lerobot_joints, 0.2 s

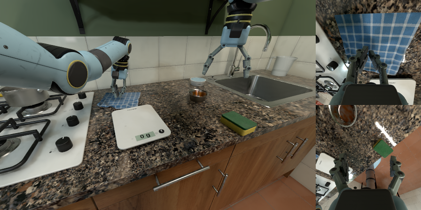R joints 87 -22 10 -2 -96 22, 643 3 169, 0 0 -100, 0 -100 0, 104. L joints 57 17 43 -2 -102 11, 604 455 28, -9 18 -98, 42 -88 -20, 2. Torso joints 494. Head 24 29. Camera 157 36 289, 80 36 -48, 41 -91 0
{"right_j1.pos": 87.1, "right_j2.pos": -21.9, "right_j3.pos": 10.4, "right_j4.pos": -1.6, "right_j5.pos": -96.5, "right_j6.pos": 21.8, "right_grip.pos": 100, "left_j1.pos": 56.9, "left_j2.pos": 17.0, "left_j3.pos": 43.4, "left_j4.pos": -2.0, "left_j5.pos": -102.5, "left_j6.pos": 10.7, "left_grip.pos": 2, "t1.pos": 493.8, "pan.pos": 24.2, "tilt.pos": 28.7}

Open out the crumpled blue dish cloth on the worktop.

{"right_j1.pos": 87.0, "right_j2.pos": -21.8, "right_j3.pos": 10.5, "right_j4.pos": -1.5, "right_j5.pos": -96.5, "right_j6.pos": 21.7, "right_grip.pos": 100, "left_j1.pos": 54.6, "left_j2.pos": 23.9, "left_j3.pos": 47.1, "left_j4.pos": 10.8, "left_j5.pos": -103.1, "left_j6.pos": 8.2, "left_grip.pos": 20, "t1.pos": 493.8, "pan.pos": 24.2, "tilt.pos": 28.6}
